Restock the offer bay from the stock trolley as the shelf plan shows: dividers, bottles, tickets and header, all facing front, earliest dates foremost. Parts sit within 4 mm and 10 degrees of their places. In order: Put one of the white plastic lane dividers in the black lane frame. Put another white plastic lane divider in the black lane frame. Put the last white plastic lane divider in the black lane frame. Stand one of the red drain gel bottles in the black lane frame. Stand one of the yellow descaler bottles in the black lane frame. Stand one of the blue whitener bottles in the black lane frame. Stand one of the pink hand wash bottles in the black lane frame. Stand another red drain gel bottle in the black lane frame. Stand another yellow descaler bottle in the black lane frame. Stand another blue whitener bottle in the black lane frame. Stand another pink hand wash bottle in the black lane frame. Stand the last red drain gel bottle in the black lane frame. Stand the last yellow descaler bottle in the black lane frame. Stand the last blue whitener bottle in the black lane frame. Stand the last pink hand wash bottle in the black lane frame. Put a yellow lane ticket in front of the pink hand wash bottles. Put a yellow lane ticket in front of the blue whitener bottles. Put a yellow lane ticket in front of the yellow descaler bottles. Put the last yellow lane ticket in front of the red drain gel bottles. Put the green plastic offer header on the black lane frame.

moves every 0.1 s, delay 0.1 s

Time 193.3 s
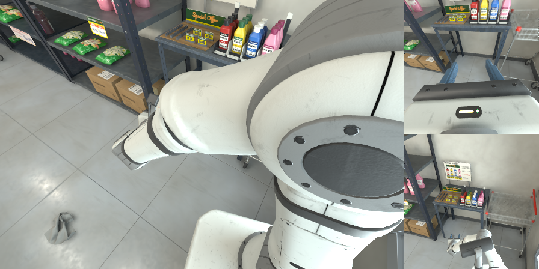C552 R476603355531533589595499468066e521516270

B507500513
B513501521
B518501532
R499500500 B524501542
B531502551
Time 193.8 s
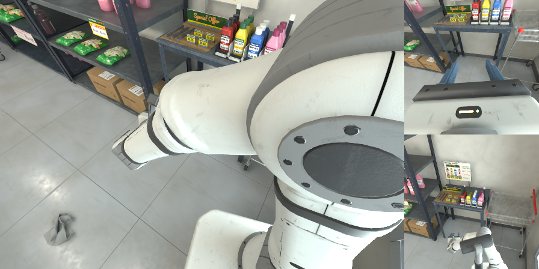C552 R476603355531533589595499468066e521516271

B536503560
B540504568
R499500499 B545505574
R499501500 B549506578
B552506580
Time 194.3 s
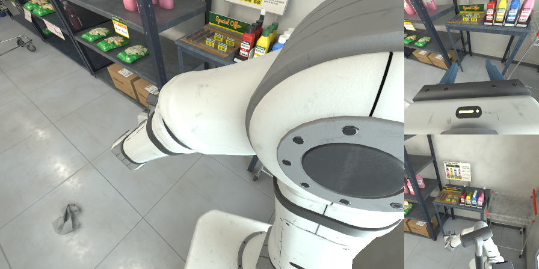C552 R475604355531533589595499468066e521516271

B556507586
R499500501 B559509588
B559509590
B561511591
B564513587
